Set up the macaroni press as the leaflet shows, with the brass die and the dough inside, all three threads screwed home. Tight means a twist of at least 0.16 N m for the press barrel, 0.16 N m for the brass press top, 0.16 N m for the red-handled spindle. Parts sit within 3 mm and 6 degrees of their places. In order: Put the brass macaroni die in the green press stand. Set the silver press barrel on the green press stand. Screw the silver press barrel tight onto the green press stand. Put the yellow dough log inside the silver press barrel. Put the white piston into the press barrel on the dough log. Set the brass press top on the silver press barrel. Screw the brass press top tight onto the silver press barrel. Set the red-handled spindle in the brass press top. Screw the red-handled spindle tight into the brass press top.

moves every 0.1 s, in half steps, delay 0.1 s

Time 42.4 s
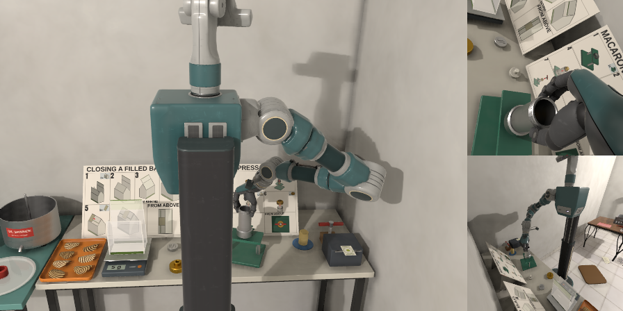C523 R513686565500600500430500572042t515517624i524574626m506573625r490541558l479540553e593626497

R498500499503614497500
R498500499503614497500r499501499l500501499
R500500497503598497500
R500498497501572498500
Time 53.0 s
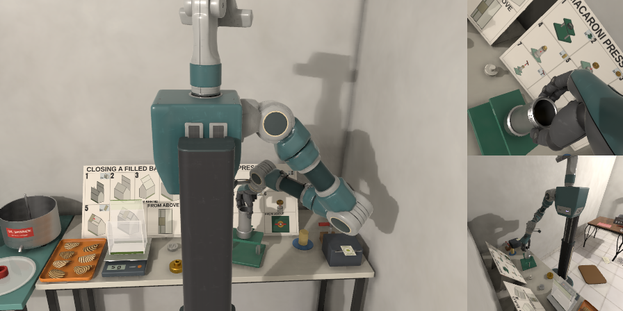C523 R513687566499600500461500592041t514517624i524573625m506573625r490541557l478541552e578643482

R498498496501590498500
R498498496500562497500
R497498497500530497500
R497498497500510497500
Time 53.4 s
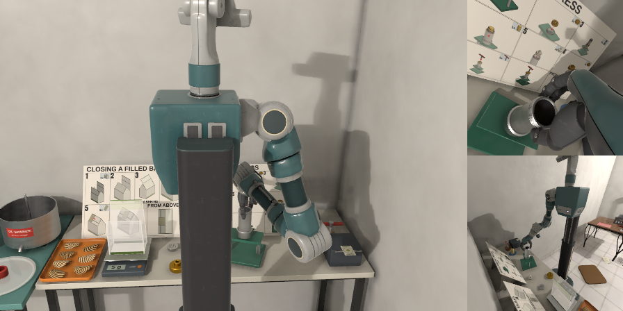C523 R513687566499600500535500594041t514517624i524574625m506573625r490542556l478542551e551657474

hold
hold
R497498497500496500500t502510499i499494499m500495499r500501500
R497498497500490500500t500502500i500499500m500499500r500501500
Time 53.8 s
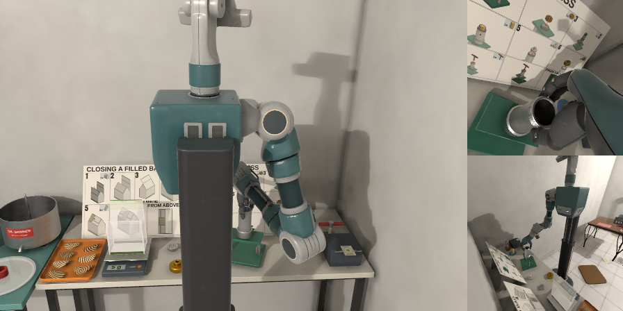C523 R514687566500600500539500592041t514517624i524574625m506573625r490542556l478542551e549657474

R498498499500476500500t500499500i500501500m500501500r500499500
R497500500500456500500t499499500i500501500m500501500r500499500
R497500500500426500500t500498500i500502500m500502500e612452520
R497500500499400502500t500498500i500502500m500503500
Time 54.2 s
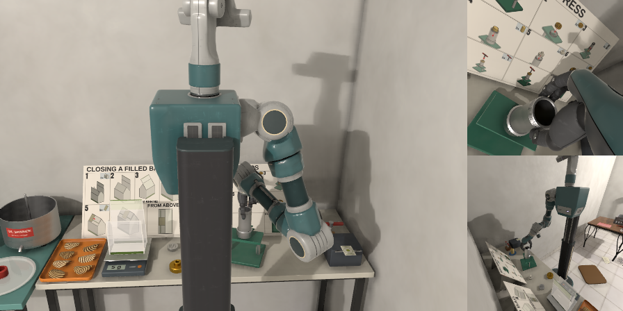C523 R513687566500600500527500596044t514515625i524575626m506574626r490542556l478542551e556655475

R500500500499388502500t500495500i500506500m500508500r500499502l500499501
R497498500499386502500t500497500r500499506l501497503
R497498500499392502500m500504500l500499504
R497498500497400503500t501500500l500499503
